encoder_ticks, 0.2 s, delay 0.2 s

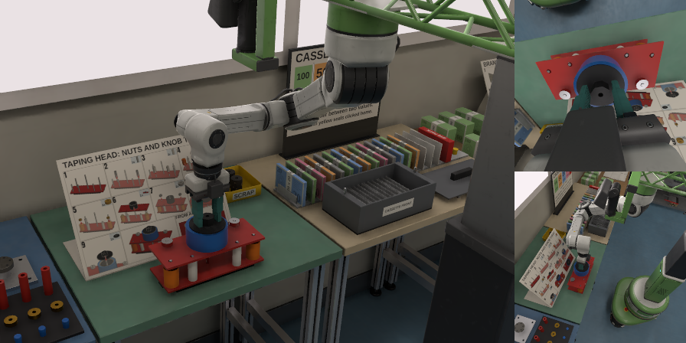R joints 23 59 -100 122 -122 99 98, 548 231 151, 1 0 -100, -3 100 0, 42. Torso joints 562. Base. Camera -572 830 931, 74 -49 -46, -54 -84 4
2306,2716,914,3437,662,3174,3162,42,562,0,0,2048

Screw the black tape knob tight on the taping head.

2263,2838,847,3427,734,3050,2616,42,562,0,0,2048
